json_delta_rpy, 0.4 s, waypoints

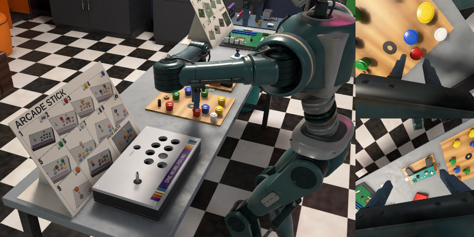R 353 -222 1147, 0 0 -100, 0 100 0, 110. L 380 138 915, 0 0 -100, -66 75 0, 39. Base. Camera -300 1214 1629, 49 -69 -53, -81 -58 1

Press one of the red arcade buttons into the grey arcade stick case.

{"right": {"position": {"x": -0.1, "y": 0.0, "z": 0.0}}, "left": {"position": {"x": -5.1, "y": -0.8, "z": -18.9}}, "base": {"forward": -0.2, "left": 0.1, "turn_left": 0.0}}
